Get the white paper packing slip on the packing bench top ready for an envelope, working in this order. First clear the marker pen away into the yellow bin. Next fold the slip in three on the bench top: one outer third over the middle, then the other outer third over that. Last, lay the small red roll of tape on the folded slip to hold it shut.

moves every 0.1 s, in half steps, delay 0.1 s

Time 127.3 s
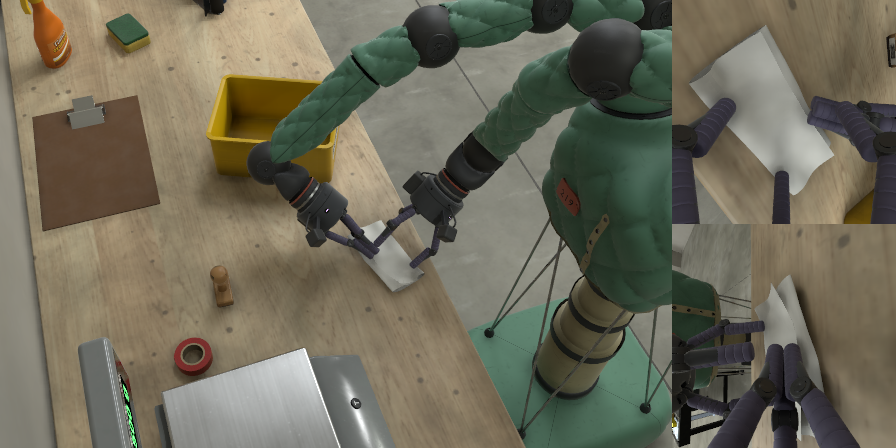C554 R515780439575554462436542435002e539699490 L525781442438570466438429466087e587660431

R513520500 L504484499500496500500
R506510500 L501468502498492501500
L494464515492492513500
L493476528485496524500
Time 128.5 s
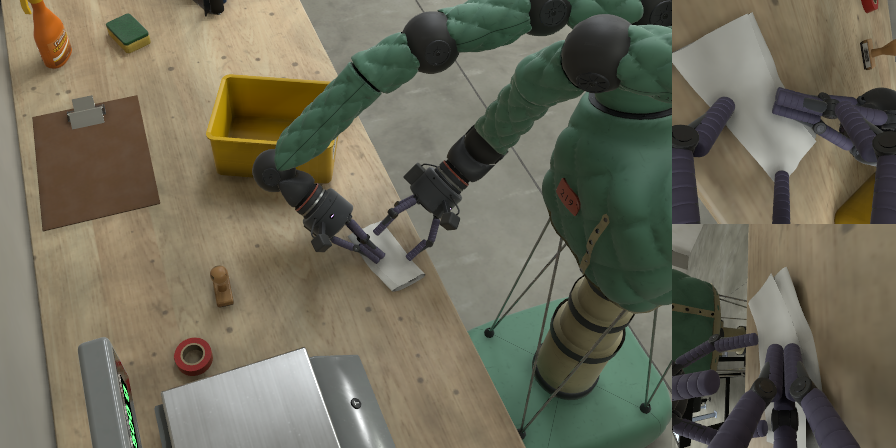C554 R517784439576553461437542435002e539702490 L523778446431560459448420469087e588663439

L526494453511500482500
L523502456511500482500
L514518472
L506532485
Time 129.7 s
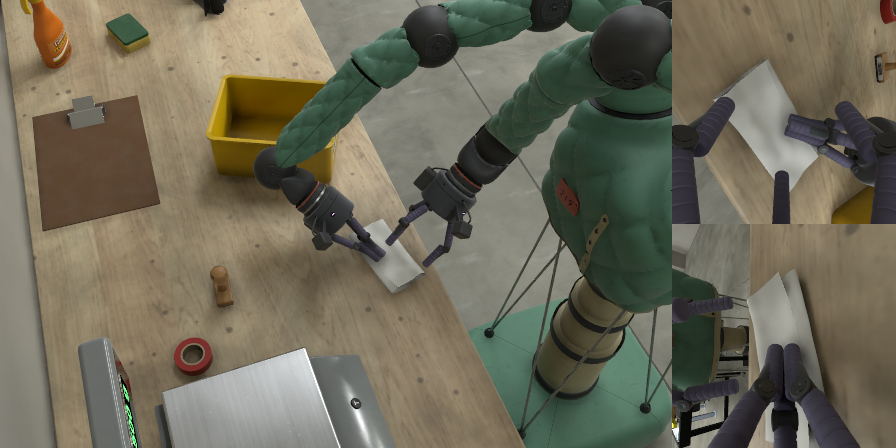C554 R517781439574555462436542435002e539697491 L530771437439571464439429464087e593650427

R480436515511500520500
R478448516508500516500
R485466511506500511500
hold
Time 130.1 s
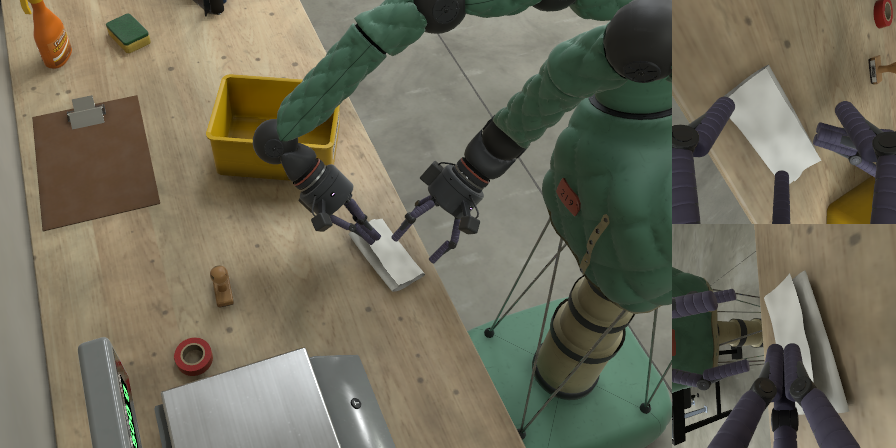C554 R514771442568565465432538438002e540682493 L532769436439571464439429464087e595648427

hold
hold
hold
R498466513502500506500 L502498499500500500512
R495432529504500511500 L501494496
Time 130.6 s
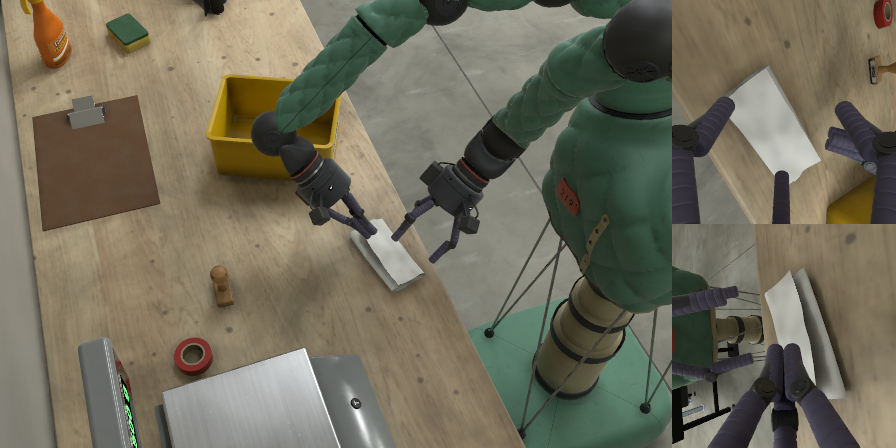C554 R513769443566567466431537438002e540680494 L532769437439571464439429464087e595648427

R488396546508500518500 L487474479499502503500
R486378558511500521500 L471452459497506505500
R483372567513500525500 L450430434497508510500
R479374575516500528500 L437420420495510510500
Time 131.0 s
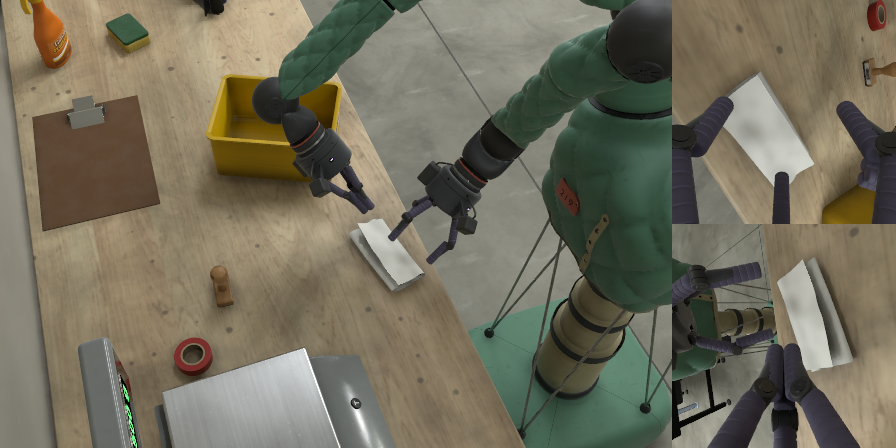C554 R511755449560574468427533440002e544665499 L529765434438570464439428465094e595646424

R476378586517498532500 L419418416495510510500
R472382592518498534500 L407424419494510508500
R471384596518500534500 L392436425496508508500
R471388596518500534500 L384448432496506508500
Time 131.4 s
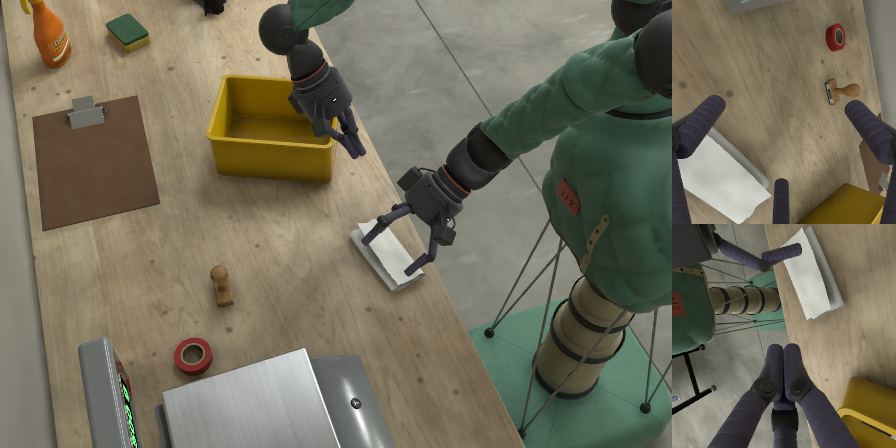C554 R507734464545586476422525443002e554645508 L516752421432565467441424471099e598641411

R473390596518500534500 L377458436498506507500
R475396589517500532500 L372464440497504505500
R481416570515500526500 L369468443497504505500
R487442549512500517500 L369470445497504505500
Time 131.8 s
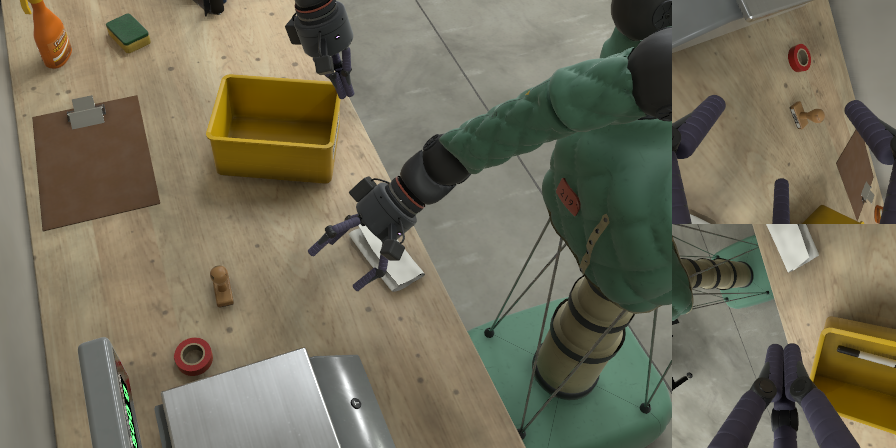C554 R502715480526595485418514445002e566631516 L494745409429562468443422474099e593643405

R494468525508500510500 L369472445499504504500
L367472444500504506500
L368470446500504506500
L370470447498504507500
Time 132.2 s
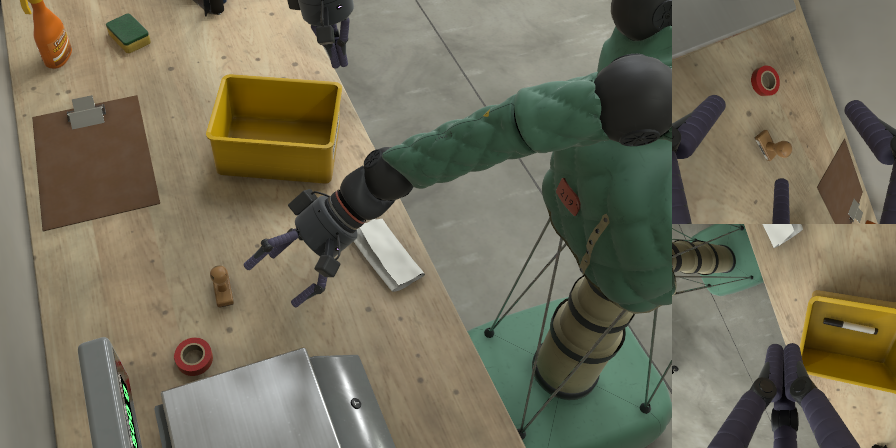C554 R500708487518598490417510446002e571627518 L470740400427561468444421476099e584651403

L382472451497504505500
L397476459497504505500
L426482470
L454486482499502504500
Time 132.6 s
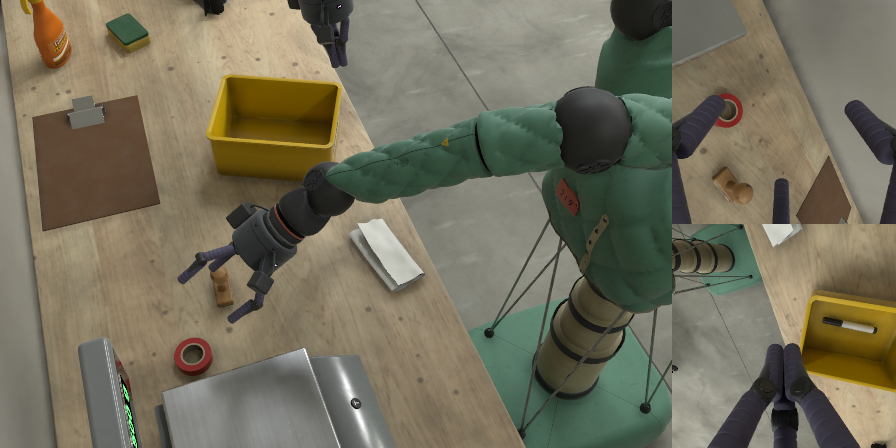C554 R500708487518598491417510446002e571627518 L449736392425559469445419479099e574664403

hold
L496494499
hold
hold
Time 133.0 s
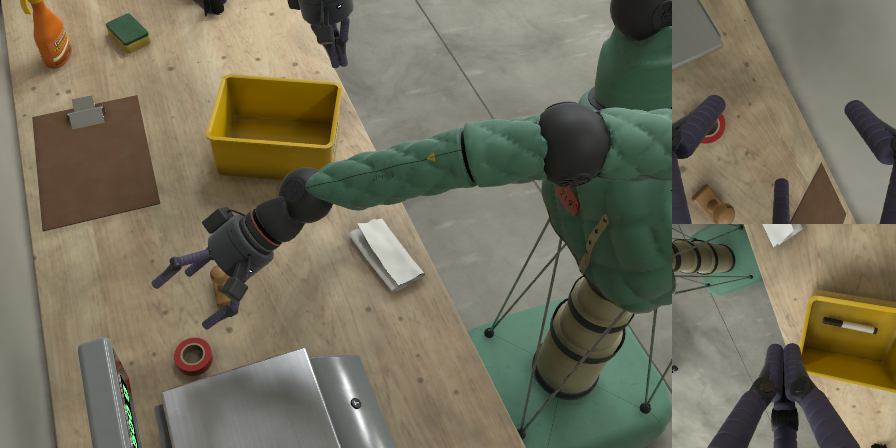C554 R500708487518598491417510446002e571626518 L442735389424557470447418479099e571669403

hold
hold
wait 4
R504500499 L506500500
R504510499e490518497 L506510498e497518499
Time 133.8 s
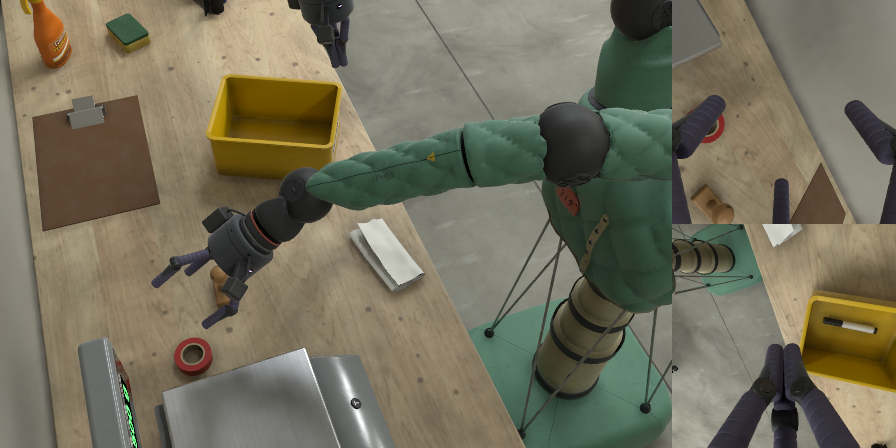C554 R500708487518598491417510446002e571627518 L442735389424557470447418479099e571669404

R504526499e490534497 L506526498e497534499
R504542499e492554496 L506544498e497554499
R502556499e492564496 L504556499e496566501
R502564499e490566497 L506566500e496574501
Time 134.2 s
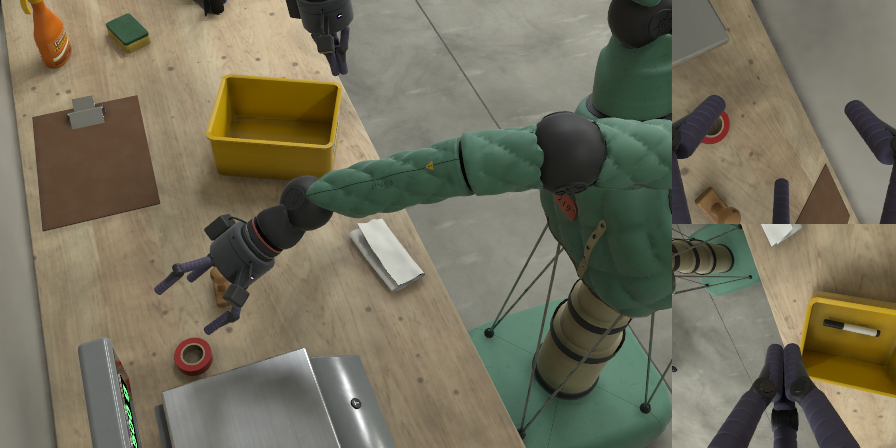C554 R500714487518598491417510446002e571631518 L442740389424557470447418479099e571673403

R504564499e490566497 L506564500e496572501
R504558499e490564497 L506558498e496568501
R504554499e492562496 L504550499e498564501
R504552499e492560496 L506552498e498564501
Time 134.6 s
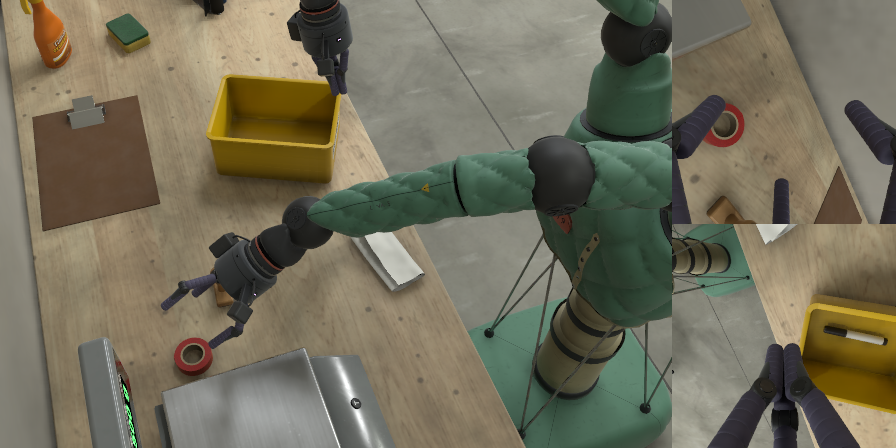C554 R500725487518598491417510446002e571641518 L442752389424557470447418479099e571684403

R504548499e492558496 L504548501e498562501
R504550499e492560496 L504550499e496562501
R504548499e492558496 L504548499e498562501
R504546499e492558496 L506546500e498560501
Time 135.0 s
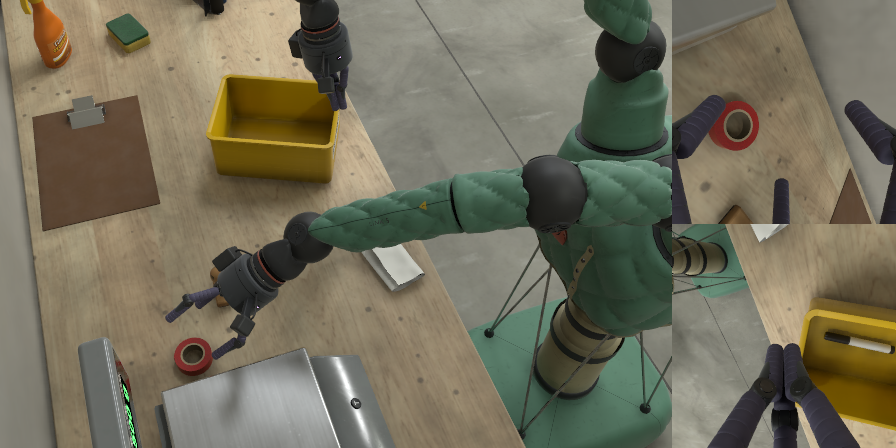C554 R500735487518598491417510446002e571650518 L442761389424557470447418479099e571693403

R502532499e495552497 L506534498e500552500
R504518499e494538496
L504504499
hold
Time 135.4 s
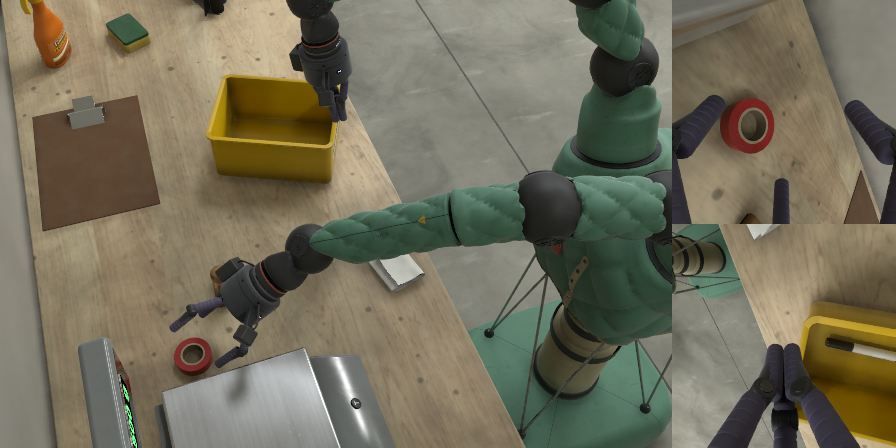C554 R500741487518598491417510446002e571659518 L442767389424557470447418479099e571701403

hold
hold
hold
L493518492
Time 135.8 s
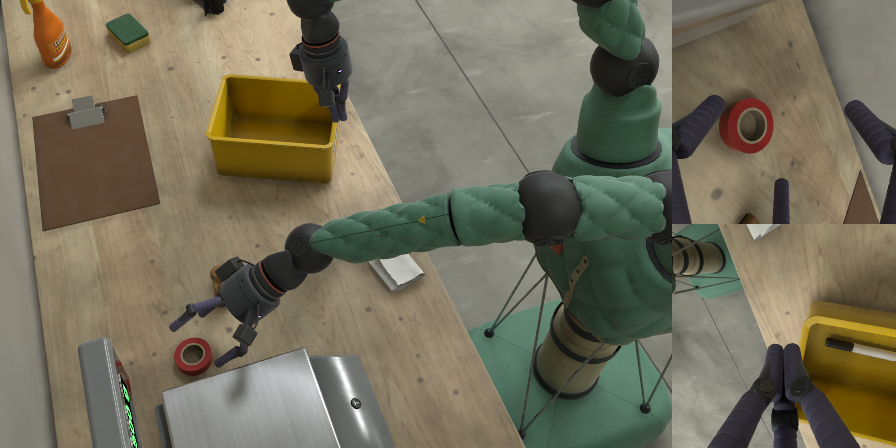C554 R500741487518598491417510446002e571659518 L442767389424557470447418479099e571701403

L481536487
L476552485502500499500
L477550487
L484542489
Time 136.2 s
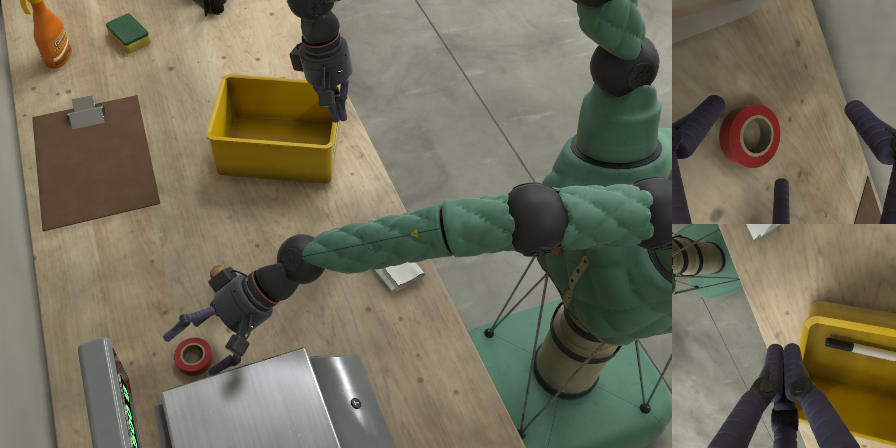C554 R500741487518598491417510446002e571659518 L439774388424558470446418479099e569709404

L489534493
L497522497
hold
hold
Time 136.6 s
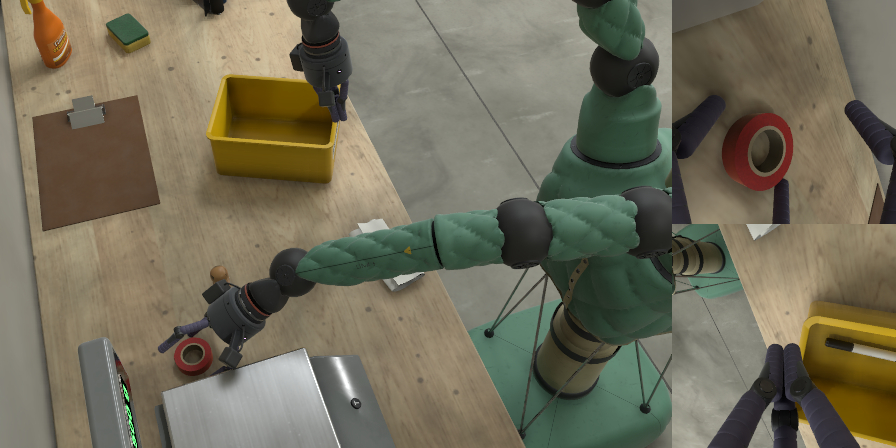C554 R500741487518598491417510446002e571659518 L436780387424558470446419479099e567719406

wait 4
L506498500500500500465
hold
hold
hold
